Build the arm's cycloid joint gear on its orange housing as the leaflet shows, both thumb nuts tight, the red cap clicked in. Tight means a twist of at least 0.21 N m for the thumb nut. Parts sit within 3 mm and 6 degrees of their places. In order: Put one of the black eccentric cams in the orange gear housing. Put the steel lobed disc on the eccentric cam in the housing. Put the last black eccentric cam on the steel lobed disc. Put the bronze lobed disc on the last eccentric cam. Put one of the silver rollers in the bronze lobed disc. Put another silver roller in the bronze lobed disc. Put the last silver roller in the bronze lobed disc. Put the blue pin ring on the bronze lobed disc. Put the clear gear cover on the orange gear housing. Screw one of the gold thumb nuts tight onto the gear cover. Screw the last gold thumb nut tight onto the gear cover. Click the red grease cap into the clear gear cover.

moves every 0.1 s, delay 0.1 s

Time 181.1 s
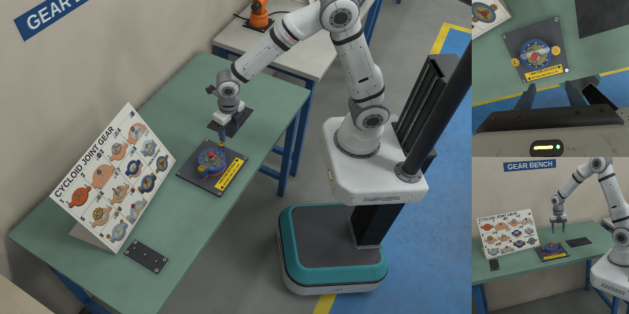C552 R495756476500600501563499578059e566636478

hold
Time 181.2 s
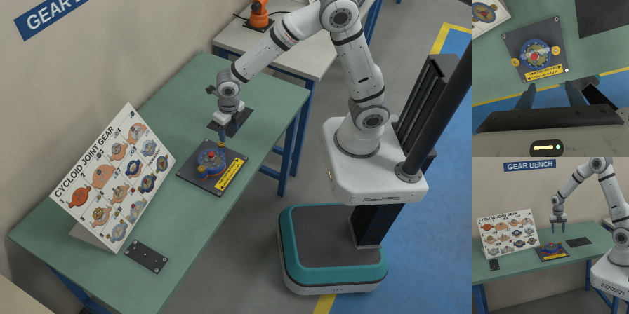C552 R495756476500600501563499578059e566636478

done
